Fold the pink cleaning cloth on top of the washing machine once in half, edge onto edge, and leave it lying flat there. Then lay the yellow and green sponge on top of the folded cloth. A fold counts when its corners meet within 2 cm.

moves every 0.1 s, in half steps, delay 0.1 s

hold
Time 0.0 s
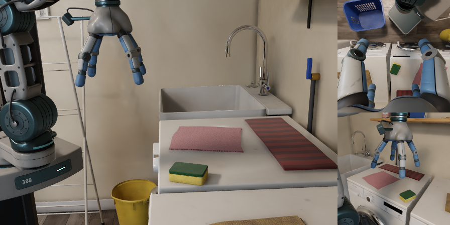C515 R463532463500600500570500572161t500407658i593500658m500593658r407500658e398494478

Ri503500499r497500499
Ri511500495r489500495
Ri518500490r482500490
Ri521500487r479500487
hold
Ri513500491r487500491
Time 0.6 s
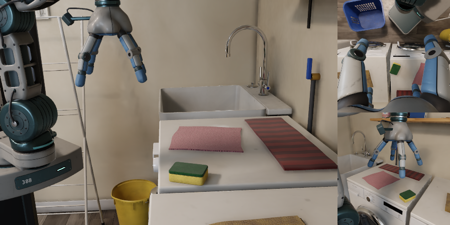C515 R463532463500600500570500572161t500407658i608500650m500593658r392500650e398494478

Ri508500494r492500494
Ri507500494r493500494
Rt500501500i504500496m500499500r496500496
R506502517500506500500t500512500i503500497m500488500r497500497
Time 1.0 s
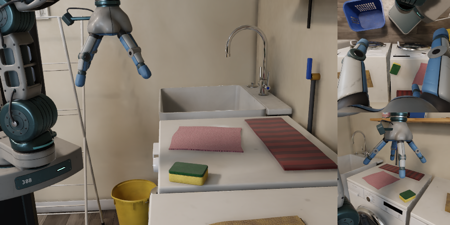C515 R463532463500600500570500572161t500407658i621500641m500593658r379500641e398494478

R518504543500518500500
R531510569500528500500t500511500m500489500
R539516583500534500500t500510499m500490499
R540524589500534500500t500511500m500490500
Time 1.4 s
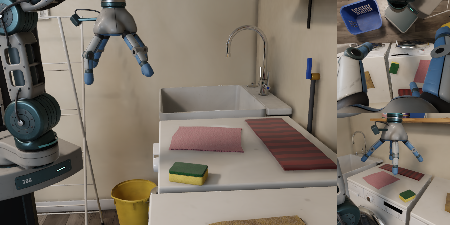C515 R466533471500600500578500563144t500419658i624500638m500582658r376500638e400494480

R539530591500534500500t500511500m500489500
R538536590501534498500t500512500m500489500
R538542590503532499500t500511500m500489500
R537546587503530499500t500511500m500489500
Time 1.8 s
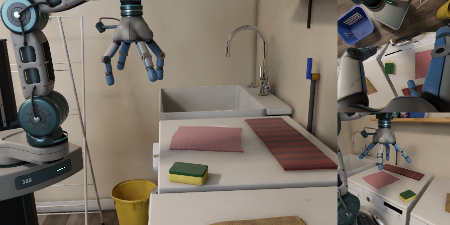C515 R475539490500600499591501541119t500432658i624500638m500570658r376500638e406494487

R536550584501528498500t500512500m500489500
R535554581501528498500t500512500m500489500
R536556580501526498500t500512500m500489500
R535558579500524500500t500512500m500488500
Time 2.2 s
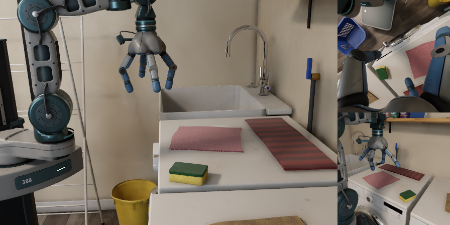C515 R483550508500600500598500520092t500447658i624500638m500558658r376500638e413494494

R533560578501524498500t500512500m500488500
R534564576501524498500t500513500m500487500
R532564575501522498500t500513500m500487500
R532568572501518498500t500511500m500487500
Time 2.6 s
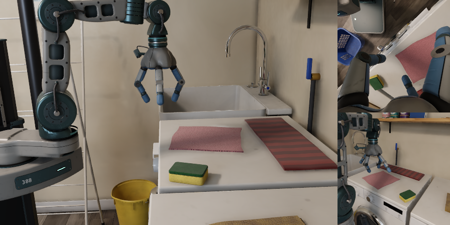C515 R490563525499600499600501502064t500461658i624500638m500544658r376500638e422495502

R529574566501516498500t500506500m500487500
R525578559501516498500t500504499m500494498
R524580554501514498500t500511496i498500502m500484494r502500502
R520572544503510499500t500505498i500500501m500493497r500500501
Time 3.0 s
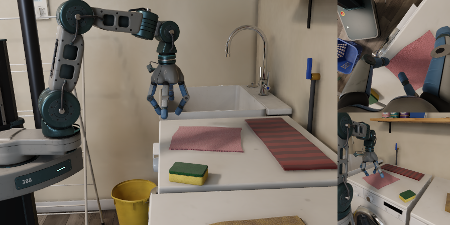C515 R496578539499600499599501488040t500472658i624500638m500530658r376500638e432497512

R516558535503508499500t500508497i497500503m500487496r503500503
R511536521t500494502i501500499m500505503r499500499
R504514509
R502502501
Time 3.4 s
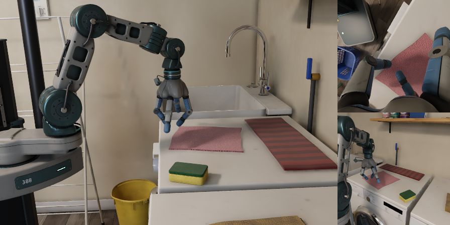C515 R499591547499600500598501482022t500479655i622500640m500520654r378500640e439500518

R501500498501500498500
hold
R498500499
R500514500
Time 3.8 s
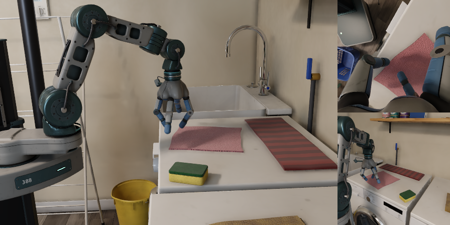C515 R500591547500600500598500482036t500473657i624500638m500527657r376500638e439500518

R503536499
R503544499
R500536500
R500522500
